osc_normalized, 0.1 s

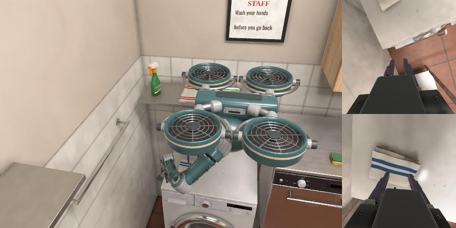R 209 -178 911, 2 2 -100, -97 -23 -2, 54. L 298 93 986, 6 -18 -98, -95 30 -11, 24. Camera -40 1141 2225, 23 -79 -56, -97 -25 -5

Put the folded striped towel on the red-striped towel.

[-0.019, 0.008, 0.002, 0.000, -0.003, -0.074, -0.35, 0.000, 0.000, 0.000, 0.000, 0.000, 0.000, 0.39]
